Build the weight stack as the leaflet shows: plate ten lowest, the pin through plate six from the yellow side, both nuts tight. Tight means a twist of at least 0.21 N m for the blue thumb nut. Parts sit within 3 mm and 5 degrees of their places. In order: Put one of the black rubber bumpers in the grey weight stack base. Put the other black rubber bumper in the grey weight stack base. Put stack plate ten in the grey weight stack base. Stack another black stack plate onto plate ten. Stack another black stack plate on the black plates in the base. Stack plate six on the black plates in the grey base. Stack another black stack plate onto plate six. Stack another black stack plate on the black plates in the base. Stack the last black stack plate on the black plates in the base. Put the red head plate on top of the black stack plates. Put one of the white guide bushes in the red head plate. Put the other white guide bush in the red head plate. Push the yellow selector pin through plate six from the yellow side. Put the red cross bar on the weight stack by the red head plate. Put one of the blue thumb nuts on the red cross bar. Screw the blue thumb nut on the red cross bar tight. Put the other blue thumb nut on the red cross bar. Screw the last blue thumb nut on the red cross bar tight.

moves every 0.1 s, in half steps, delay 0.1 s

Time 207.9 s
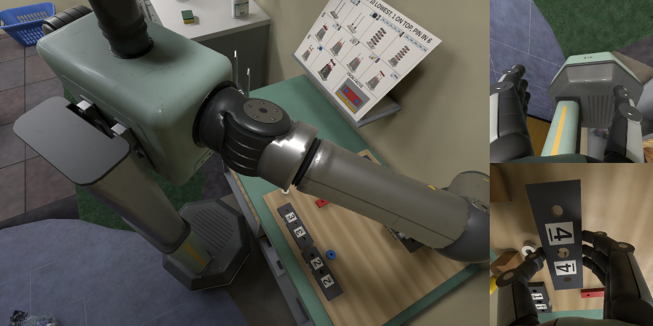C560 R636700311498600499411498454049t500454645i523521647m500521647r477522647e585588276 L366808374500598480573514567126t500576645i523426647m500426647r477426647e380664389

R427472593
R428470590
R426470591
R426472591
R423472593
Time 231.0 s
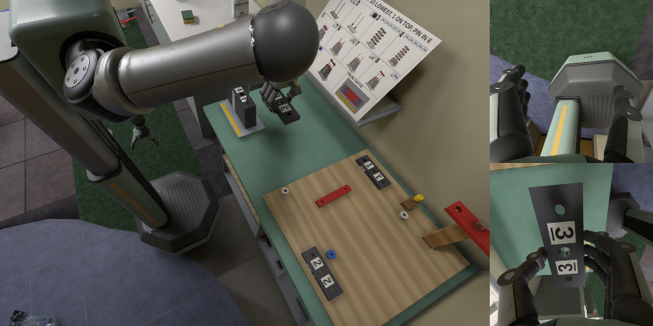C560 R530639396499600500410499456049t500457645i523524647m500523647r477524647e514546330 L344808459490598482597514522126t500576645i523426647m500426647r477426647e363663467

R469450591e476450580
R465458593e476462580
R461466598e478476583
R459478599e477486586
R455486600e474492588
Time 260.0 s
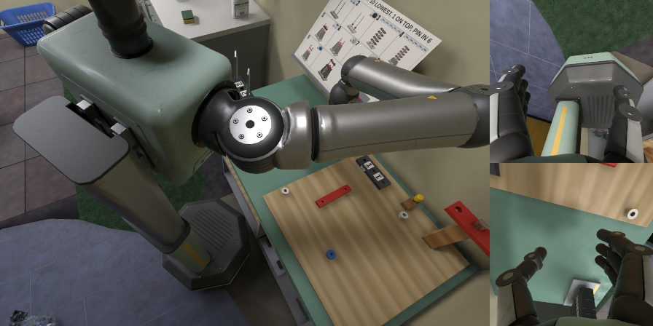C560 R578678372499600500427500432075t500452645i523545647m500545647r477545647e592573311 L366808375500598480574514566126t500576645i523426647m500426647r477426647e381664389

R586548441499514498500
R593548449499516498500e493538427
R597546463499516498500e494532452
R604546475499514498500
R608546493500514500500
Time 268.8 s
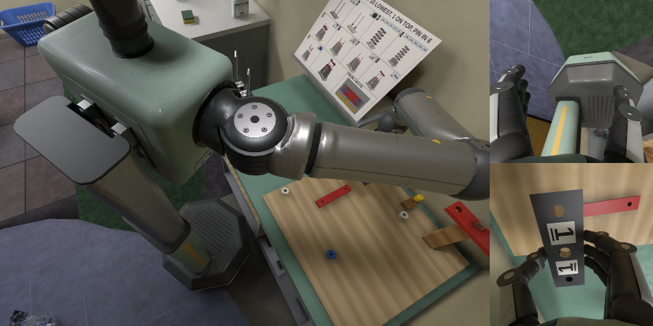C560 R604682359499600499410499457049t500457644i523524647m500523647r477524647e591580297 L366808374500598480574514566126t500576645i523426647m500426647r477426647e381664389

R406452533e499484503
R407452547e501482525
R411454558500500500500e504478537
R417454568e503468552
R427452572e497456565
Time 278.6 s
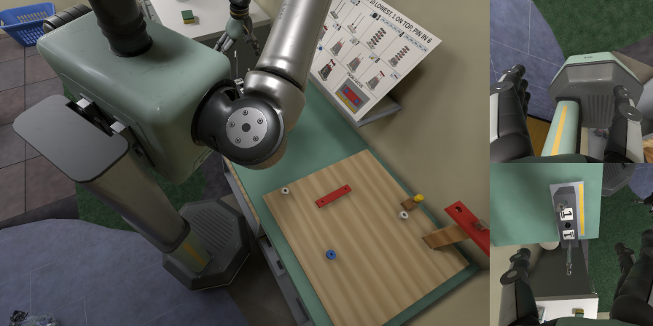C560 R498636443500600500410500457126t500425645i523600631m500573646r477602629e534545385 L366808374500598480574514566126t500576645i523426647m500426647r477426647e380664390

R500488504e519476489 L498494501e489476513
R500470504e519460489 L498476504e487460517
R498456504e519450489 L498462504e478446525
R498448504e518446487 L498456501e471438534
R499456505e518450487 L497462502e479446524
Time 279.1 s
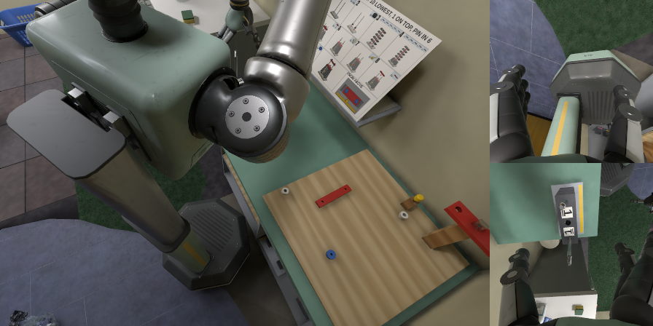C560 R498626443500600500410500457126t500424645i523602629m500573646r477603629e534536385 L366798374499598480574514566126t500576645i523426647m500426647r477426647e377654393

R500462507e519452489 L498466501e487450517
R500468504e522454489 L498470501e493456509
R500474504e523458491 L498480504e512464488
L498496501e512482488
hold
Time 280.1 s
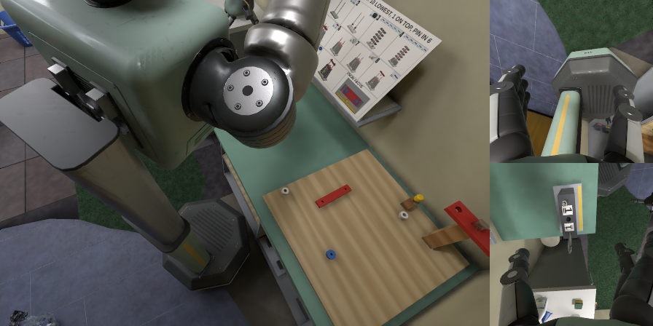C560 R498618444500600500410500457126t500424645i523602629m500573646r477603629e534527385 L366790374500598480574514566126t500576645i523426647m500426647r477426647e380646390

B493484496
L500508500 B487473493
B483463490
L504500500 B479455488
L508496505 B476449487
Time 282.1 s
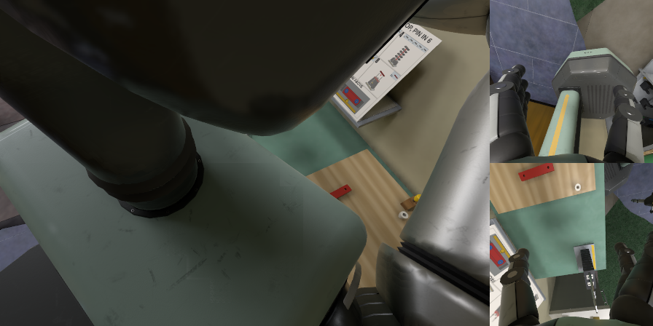C560 R546618371501600500405501468126t500424645i523602629m500573646r477603629e578528308 L408791317498598480581514557126t500576645i523426647m500426647r477426647e423645335

hold
hold
hold
hold
hold
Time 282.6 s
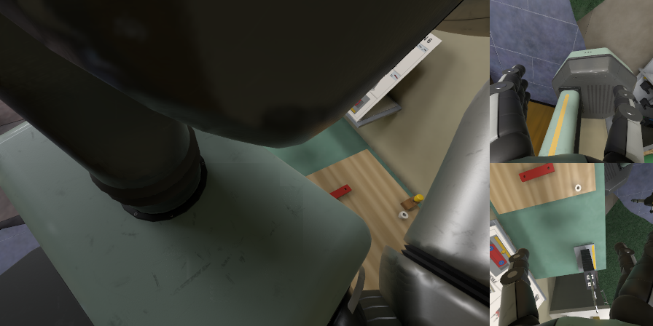C560 R547618370500600501405501468126t500424645i523602629m500573646r477603629e578528308 L408790317497598480581514557126t500576645i523426647m500426647r477426647e424645335

R522506494t500503500m500496500
R544512480t500507500m500493500
R573520466498498501500t500510500m500490500
R595528452497496502500t500511500m500490500
R608532447497496502500t500510500m500490500
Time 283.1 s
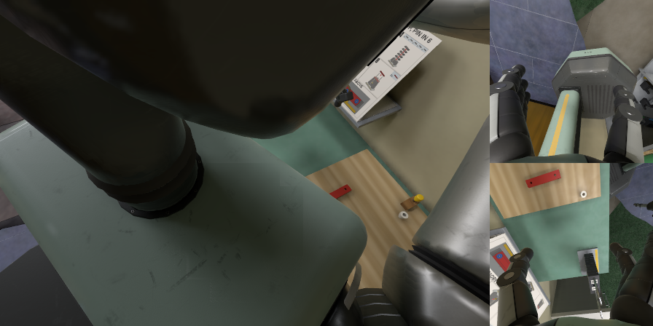C560 R561621363500600499406500467112t500434645i523602629m500563647r477603629e589529301 L408790317497598480581514557126t500576645i523426647m500426647r477426647e424645335

R610532446497496502500t500508500m500489500e572492429
R610532443497498502500t500506500m500489500e565492426
R610532443497498502500t500506499m500489500e563494422
R610534443497496502500t500507499m500489500e557498424
R615534443495496503500t500508499m500488500e551498422
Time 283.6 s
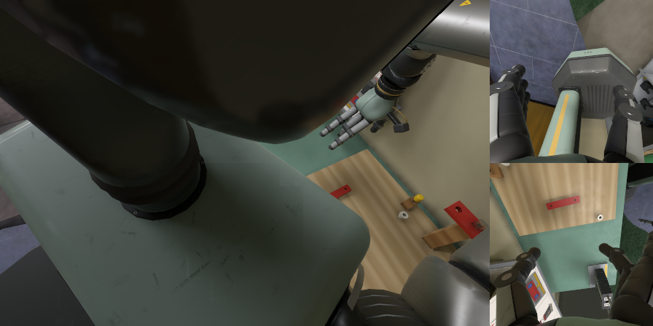C560 R590629347499600497407497463085t500444645i523602629m500547647r477603629e605531286 L408790317498598480581514557126t500576645i523426647m500426647r477426647e424645335

R617534442t500508500m500488500
R615534443496498500500t500509500m500488500
R610534443496496500500t500509500m500488500e544518427
R610532446496496500500t500509500m500490500
R611532445497498502500t500509500m500495500
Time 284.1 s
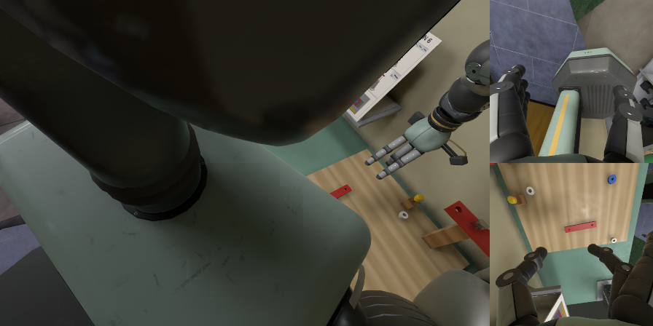C560 R620638331497600493408495461057t500455645i523602629m500530647r477603629e616538273 L408790317497598480581514557126t500576645i523426647m500426647r477426647e424645335

R613534444497498502500t500509500m500496500e531520432
R615534443496498500500t500511500m500498500e528522439
R618534441496498500500t500512500e522514447
R618534443496496500500t500503500i500499501m500494499r500499501e519518454
R616536444t500509498i500496504m500484495r500495504e518526461
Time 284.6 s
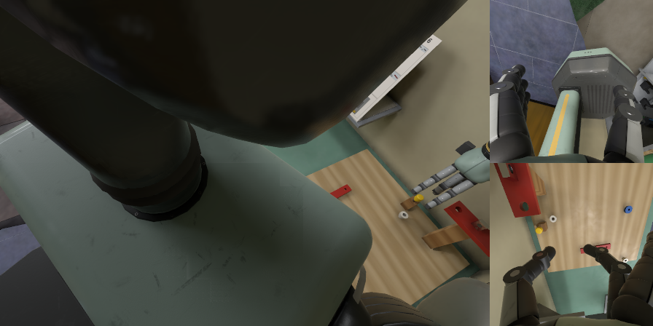C560 R650646314496599490410492458039t500468645i523602629m500525647r477603629e621547267 L408790317497598480581514557126t500576645i523426647m500426647r477426647e423645335

R616536444496498500500t500502500i500501500m500501500r500501500
R613532448496498500500t500504500i500501499r500501499
R599530455496498500500
R583526464t500501500i500502498
R558518477
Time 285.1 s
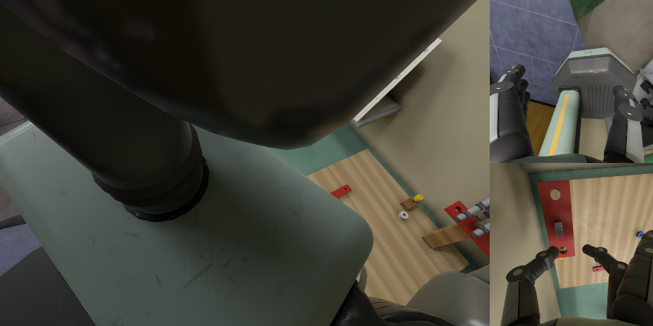C560 R675652301495599488411490456036t500472645i523600631m500526646r477602629e619561276 L408790317497598480581514557126t500576645i523426647m500426647r477426647e424645335

R534512491
R520508498
hold
R515506502
hold
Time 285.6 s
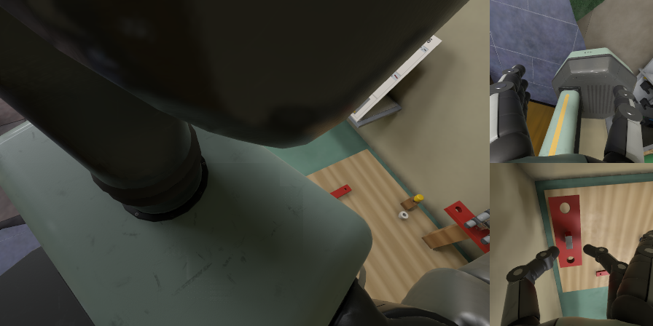C560 R677653299496599488411491456036t500472645i523601631m500526647r477602629e619564277 L408790317497598480581514557126t500576645i523426647m500426647r477426647e424645335

Rt500501500i500502498m500498500
R514512503t500502500i500501499m500497500
R515518502t500506499i500499500m500490498r500497503
R517526501t500500501i500502498m500499500r500501500
R518534503t500501500i500504496
R516538504498500501500t500499500i500504496m500504501
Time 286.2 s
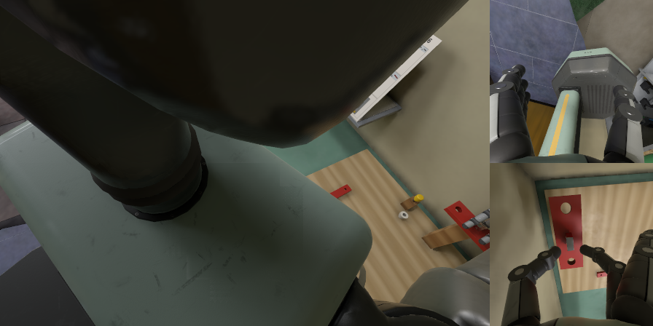C560 R678656299496599488411491456029t500475645i523598633m500521646r477602630e618567278 L408790317497598480581514557126t500576645i523426647m500426647r477426647e424645335

R518538503500500500500i500504496e518496464
R517534501e518490461
R517528501i500504496r500502498e518482461
R516520504e519472463
R516516504e522468463
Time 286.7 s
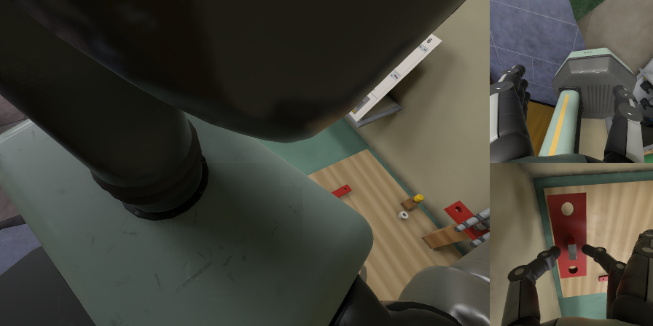C560 R678663299497599489411492455032t500474645i523599633m500524647r477601631e617573279 L408790317497598480581514557126t500576645i523426647m500426647r477426647e424645335

hold
Ri500504496
hold
Rt500503500m500497500r500502498
Rt500504500m500495500
Rt500504500
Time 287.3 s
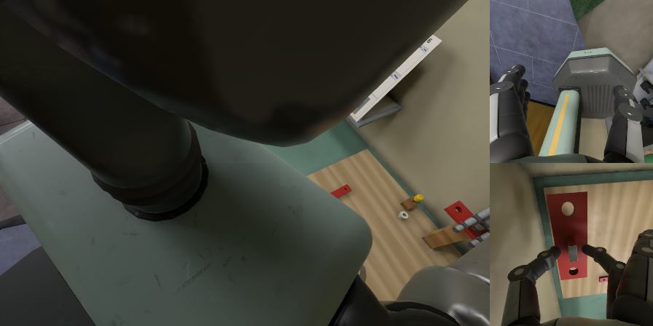C560 R678663299497599489411492455030t500475645i523598633m500522647r477601631e617573279 L408790317497598480581514557126t500576645i523426647m500426647r477426647e424645335

Rt500504500m500495500r500502498
Rt500504500m500495500
Rt500504500m500495500
Rt500504500m500495500
Rt500504500m500495500
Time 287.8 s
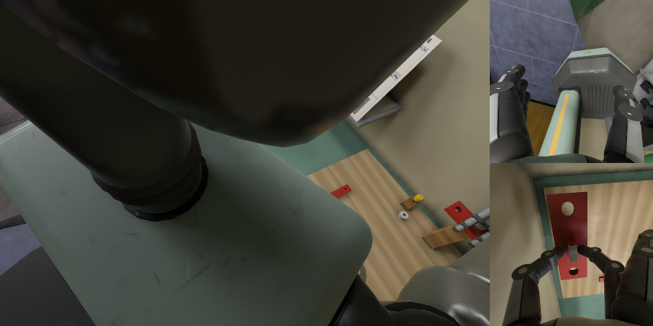C560 R678663299497599489411492455017t500481645i523598633m500515647r477600632e617573279 L408790317497598480581514557126t500576645i523426647m500426647r477426647e424645335

Rt500504500m500495500
Rt500504500m500495500
Rt500504501m500500499
Rt500504500m500500499
Rt500504500
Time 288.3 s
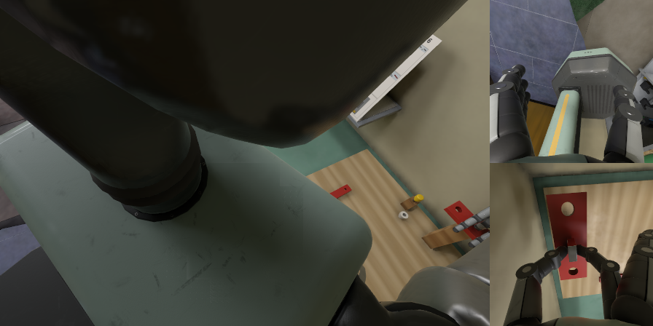C560 R678663299497599489411492455008t500486645i523598633m500512647r477600632e617573279 L408790317497598480581514557126t500576645i523426647m500426647r477426647e424645335

R516510504t500505500
Rt500505500
Rt500503498i500504496m500493497r500502498
Rt500510495i500501499m500481492r500499500
Rt500517490i500498501m500471484r500497503
Rt500520489i500496503m500469482r500495504
Rt500519490i500495503m500473485r500495504
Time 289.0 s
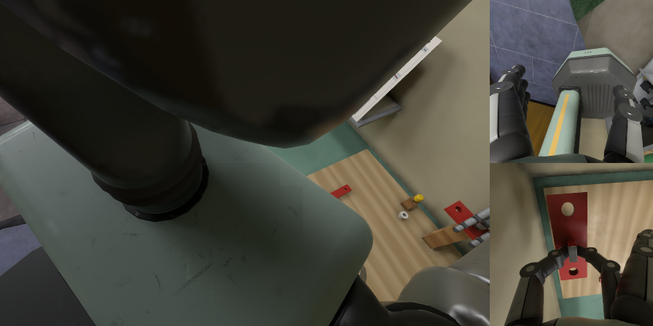C560 R678663299497599489411492455001t500490644i523595636m500509645r477596635e617573279 L408790317497598480581514557126t500576645i523426647m500426647r477426647e424645335

Rt500512494i500496503m500483492r500494505
Rt500510496m500487495r500494504
hold
R516508504r500496502
R516504504r500496502
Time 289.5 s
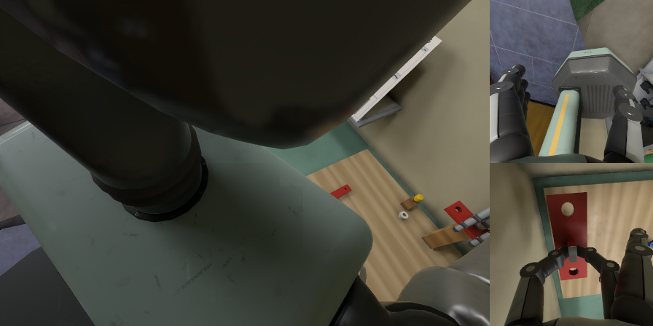C560 R678663299497599489411492455001t500490644i523589640m500509645r477588640e617573279 L408790317497598480581514557126t500576645i523426647m500426647r477426647e424645335

R515492505r500496502
R515472505t500511495m500484493r500495502
R516444504t500514493m500480490r500495502
R514416503498502501500t500516492m500477487r500495502
R510396505t500518490m500474484r500496502
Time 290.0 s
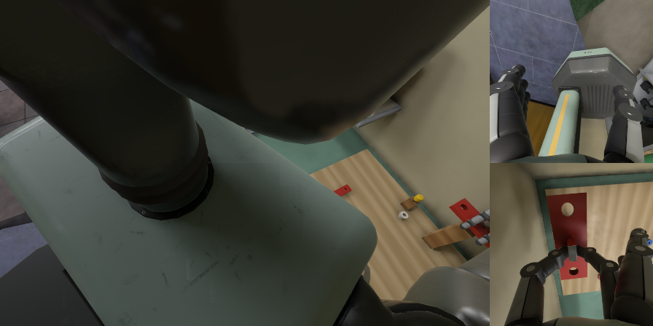C560 R679653299496599488411491455002t500490645i523589640m500509647r477581644e619564277 L409790317497598480581514557126t500576645i523426647m500426647r477426647e423645335

R510396505t500520488m500471482
R510402505t500522487m500469480
R512408504
R508412505500502500500
R499416503501502497500
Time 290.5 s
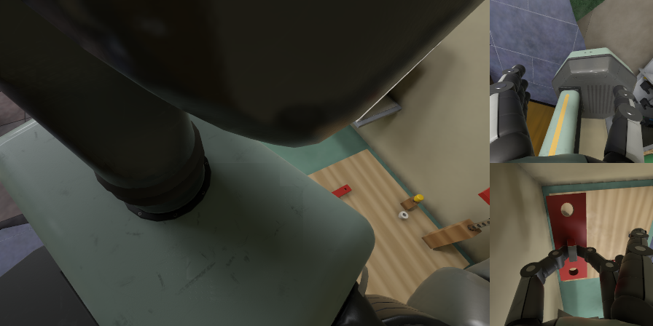C560 R678628299496599489411492455000t500491644i523589640m500509646r477578645e618550276 L408790317497598480581514557126t500576645i523426647m500426647r477426647e423645335

R481424507500500496500
R456434517501500495500
R431450530
R415466542e501440413
R408482548499500503500e492442437
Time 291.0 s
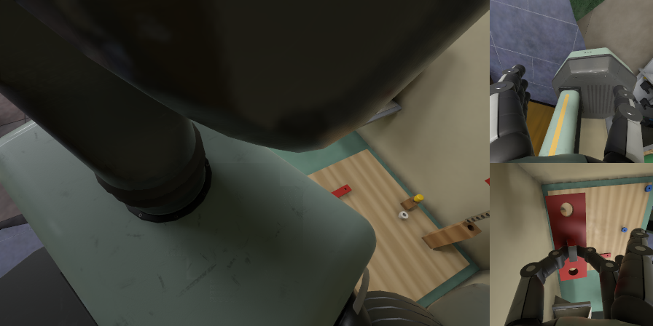C560 R663615303500599490411495455000t500491644i523589640m500509646r477578645e619534261 L408790316497598480581514557126t500576645i523426647m500426647r477426647e423645335

R407494551e492454451
R408506553499500505500e490462468
R414514552e491470482
R421518555499502505500e492480495
R427520560499502505500e494490506
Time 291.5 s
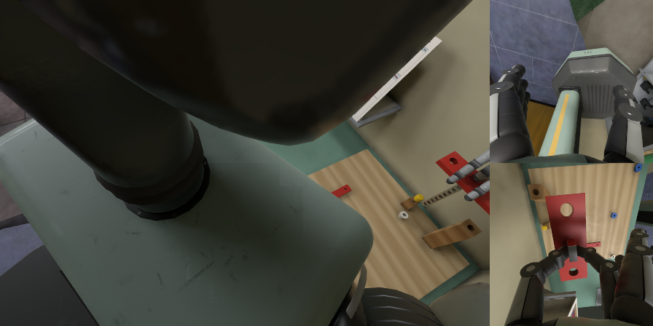C560 R639618316497599489411493455000t500491644i523589640m500509646r477578645e616529263 L408790317497598480581514557126t500576645i523426647m500426647r477426647e423645335

R439510565498500504500e490490515
R453492566498500504500e485484518
R466484556e486480511
R479482538499500503500e491478496
R490486522e498480485
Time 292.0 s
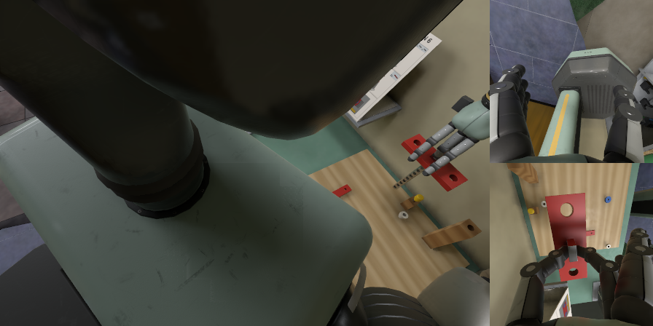C560 R626618330495599487411490456000t500491644i523589640m500509646r477578645e611529275 L408790317497598480581514557126t500576645i523426647m500426647r477426647e423645335

R499492510e503480475
R505496504e506482468
R505496504e508484467
Re507482465
hold
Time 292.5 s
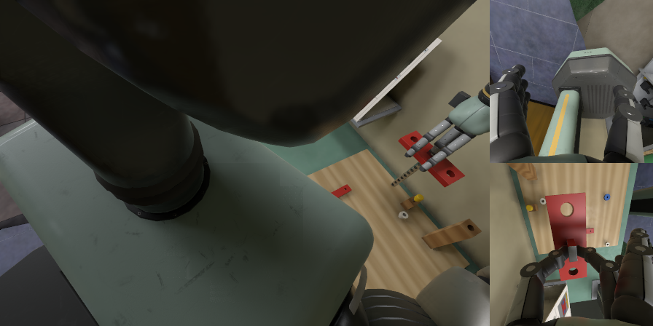C560 R625618331495599488411490455000t500491644i523589640m500509646r477578645e610529276 L408790317497598480581514557126t500576645i523426647m500426647r477426647e423645335

hold
hold
hold
R505494501
hold
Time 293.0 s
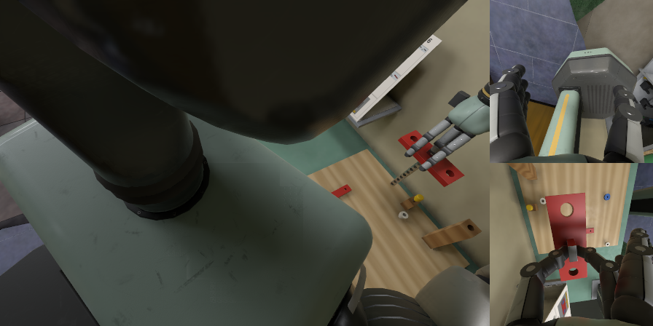C560 R625618331495599488411490455000t500491644i523589640m500509646r477578645e610529276 L408790317497598480581514557126t500576645i523426647m500426647r477426647e423645335

hold
hold
R503494505 B500502500
B500506499
R503494505 B501514498
